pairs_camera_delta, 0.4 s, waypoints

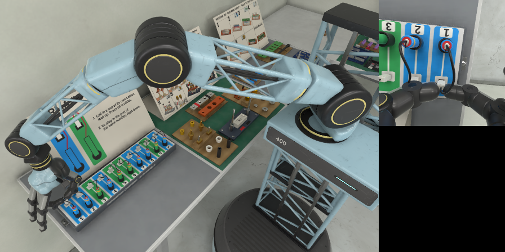R -417 247 959, 10 77 63, -61 55 -57, 4, tips 0 -16 158, 30 101 173, 0 12 160, -30 100 174. Base. Camera 915, 1 -71 -70

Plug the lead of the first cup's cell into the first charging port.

position x=+0 y=+1 z=+2 grip=-4 thumb thumb_x=+0 thumb_y=+3 thumb_z=-2 index index_x=+0 index_y=+0 index_z=+0 middle middle_x=+0 middle_y=-5 middle_z=-3 | base forward=+0 left=+0 turn_left=+0.0
